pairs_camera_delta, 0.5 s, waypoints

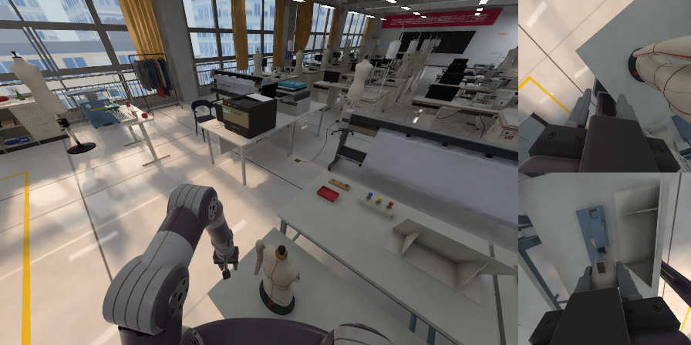R 662 761 418, 0 79 61, -69 44 -57, 42. L -130 406 748, 0 79 61, 100 -1 1, 47. Base. Camera 1176, 0 -79 -61

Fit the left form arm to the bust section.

R: position x=-14 y=-49 z=+2 rotation rx=+0.4 ry=-6.9 rz=-5.6 grip=-11 | L: position x=+0 y=+0 z=+0 rotation rx=-0.1 ry=+0.1 rz=-0.1 | base forward=+0 left=+0 turn_left=+0.0
